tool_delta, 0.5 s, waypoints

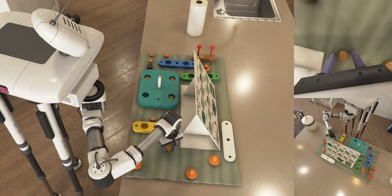R 116 1200 720, 0 100 0, -90 0 -43, 50. Base. Camera 1226, 1 76 65, 100 -1 0

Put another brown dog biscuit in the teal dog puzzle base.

R500500500500500500494
